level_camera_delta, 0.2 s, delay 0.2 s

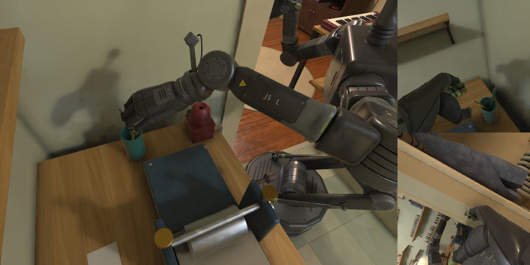R 317 299 858, 2 -17 -98, -100 8 -3, 96, tips 15 -12 123, 21 106 124, 4 106 125, -13 107 122, -28 104 102. L -112 391 380, -36 90 25, 88 24 41, 36, tips 15 -21 124, 21 -72 125, 4 -72 125, -12 -73 122, -27 -75 109. Camera 615, 4 76 65, 100 -6 0

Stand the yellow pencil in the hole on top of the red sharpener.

R499500500500500500500 L474530505489501497501t500500500i500500500m500501500r500500500l500500500
